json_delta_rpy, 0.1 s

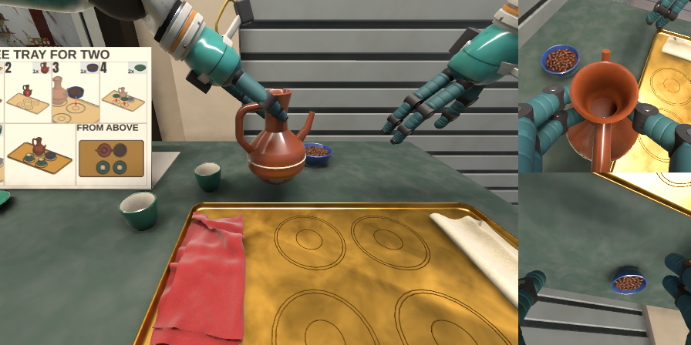R 556 -277 147, 39 17 -91, -42 91 0, 112, tips 0 -66 146, 12 64 147, -12 64 147. L 551 -23 175, 27 -72 -64, -94 -35 -1, 30, tips 0 23 144, 12 -25 146, -12 -23 146. Base. Head 0 30. Camera 199 0 260, 87 0 -50, 0 -100 0

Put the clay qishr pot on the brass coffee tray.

{"left": {"position": {"x": -14.1, "y": -6.7, "z": -0.2}, "rotation": {"roll": 0.0, "pitch": -0.1, "yaw": -3.1}, "grip": 0.12}}
